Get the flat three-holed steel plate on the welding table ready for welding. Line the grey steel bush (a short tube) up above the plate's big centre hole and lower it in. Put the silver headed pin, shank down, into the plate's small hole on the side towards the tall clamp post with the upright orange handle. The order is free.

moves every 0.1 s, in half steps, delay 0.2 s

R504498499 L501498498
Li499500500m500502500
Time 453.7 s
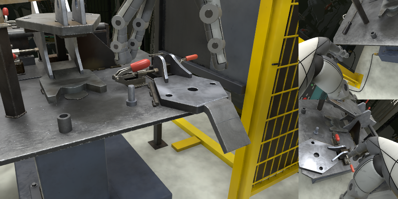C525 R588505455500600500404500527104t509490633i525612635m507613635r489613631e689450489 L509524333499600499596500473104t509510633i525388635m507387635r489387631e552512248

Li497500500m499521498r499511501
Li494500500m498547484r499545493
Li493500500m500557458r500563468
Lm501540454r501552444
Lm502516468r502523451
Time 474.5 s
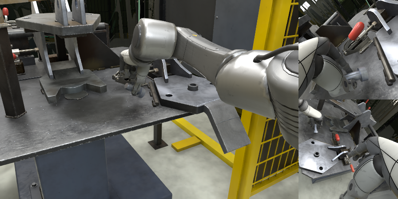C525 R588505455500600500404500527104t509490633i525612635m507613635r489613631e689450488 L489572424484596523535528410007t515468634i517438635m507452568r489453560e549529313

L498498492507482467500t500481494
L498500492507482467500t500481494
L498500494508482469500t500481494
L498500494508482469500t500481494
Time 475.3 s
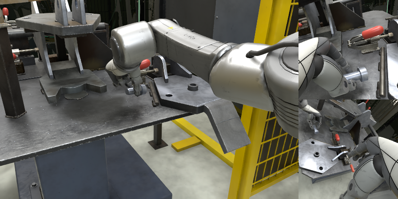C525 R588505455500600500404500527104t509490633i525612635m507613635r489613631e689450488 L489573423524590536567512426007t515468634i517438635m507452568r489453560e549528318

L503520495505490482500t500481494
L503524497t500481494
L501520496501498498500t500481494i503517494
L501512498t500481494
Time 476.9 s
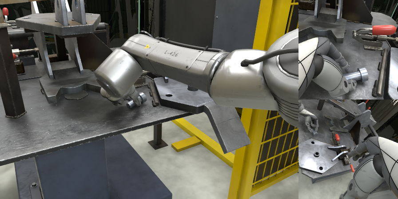C525 R588505455500600500404500527104t509490633i525612635m507613635r489613631e689450488 L489582422543576549575500434007t516468634i518438635m507452568r489453560e553529325

Lt500481494
Lt500481494
Lt500481494
Lt500481494
L505494495t500481494
L507494494t500481494
Lt500481494
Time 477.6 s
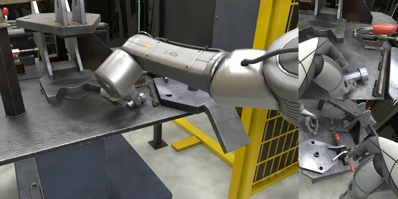C525 R588505455500600500404500527104t509490633i525612635m507613635r489613631e689450488 L489582422543576549575500434007t516468634i518438635m507452568r489453560e553529326

Lt500481494
Lt500481494
Lt500481494
Lt500481494
L503498495t500481494
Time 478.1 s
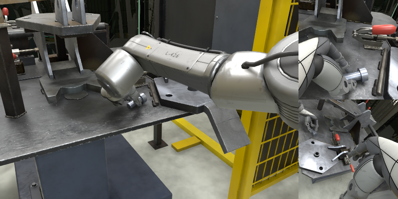C525 R588505455500600500404500527104t509490633i525612635m507613635r489613631e689450488 L489582422543576549575500434007t516468634i518438635m507452568r489453560e553530324

L503500495t500481494
Lt500481494
L503498497t500490497i501508497
Lt500499500i500500501
Lt500501500i500499500
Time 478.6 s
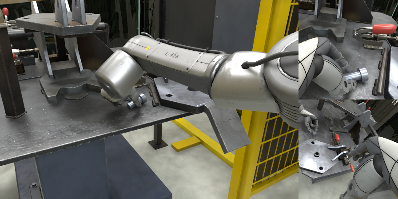C525 R588505455500600500404500527104t509490633i525612635m507613635r489613631e689450488 L489583422543576549575500434007t516468634i518438635m507452568r489453560e553530325

hold
Lt500501500i500500499
L503498497i500499500
Lt499504500i499494500m500500501
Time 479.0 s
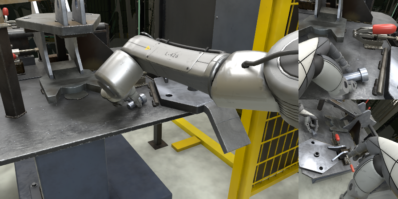C525 R588505455500600500404500527104t509490633i525612635m507613635r489613631e689450488 L489583422543576549575500434010t515470634i517436635m507452568r489453560e553529325

Lt499508500i499489500m500500502r500502505
Lt498510500i499489500m499501508r500501505
Lt499508500m499501505r500501506
Lt499506500m500500507r500501505
Lm500500502r500502505
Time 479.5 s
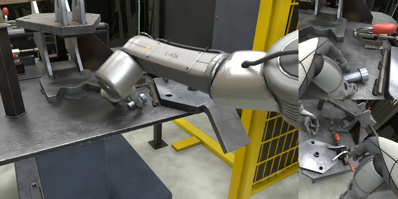C525 R588505455500600500404500527104t509490633i525612635m507613635r489613631e689450488 L489583422543576549575500434021t514477634i516426635m507452571r489455564e553529325

Lm500500502
Lt500501500m500500502r500501502
hold
Lm500500502
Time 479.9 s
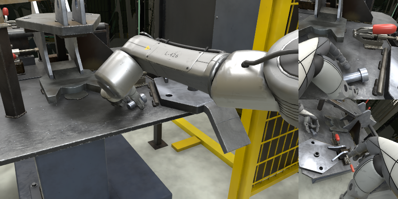C525 R588505455500600500404500527104t509490633i525612635m507613635r489613631e689450488 L489583422543576549575500434026t513481634i516423635m507453577r489457571e553529325

Lt500499500m500500502
L503486495t499505500i500495500
L497468490t499506500
L497452488495500505500t500503500e482482474
L502446493485500514500t500498500
L511452501477500521500t501496500
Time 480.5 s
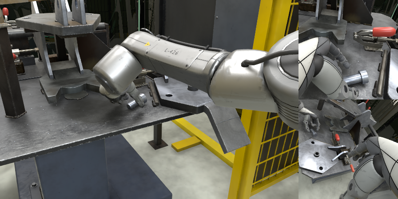C525 R588505455500600500404500527104t509490633i525612635m507613635r489613631e689450488 L488579421543576548575500434033t513485634i516419635m507453580r489457571e552529323

L516468512474500524500
L517480516472500527500t500498500
L519484517470500527500
L519484515470500527500
